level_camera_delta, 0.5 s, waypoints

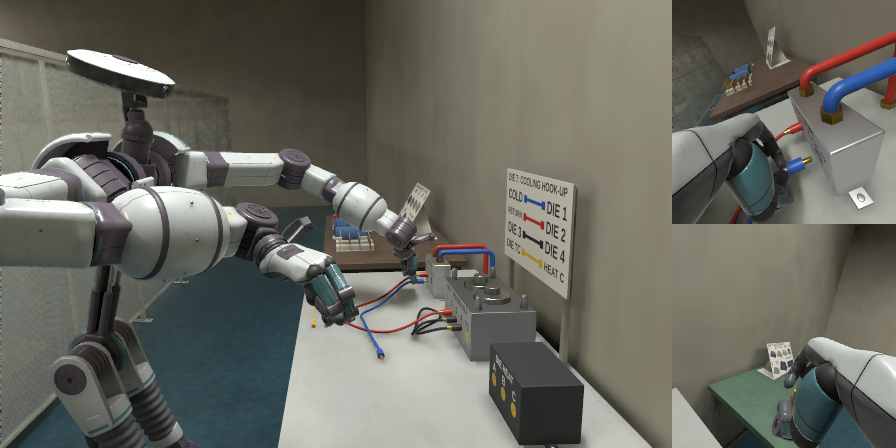R 7 307 761, 51 83 -24, 31 -44 -84, 9, tips 24 38 134, 26 79 136, 9 54 93. L 266 570 1792, 19 98 1, 5 0 -100, 0, tips 25 -45 133, 27 -69 136, 9 -55 79. Base. Camera 619, -1 19 98, 100 3 0

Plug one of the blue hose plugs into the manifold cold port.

R500500500t500500499i500500500m500499500 L506500500500500500501t504475485i505525483m500501501 B500500500
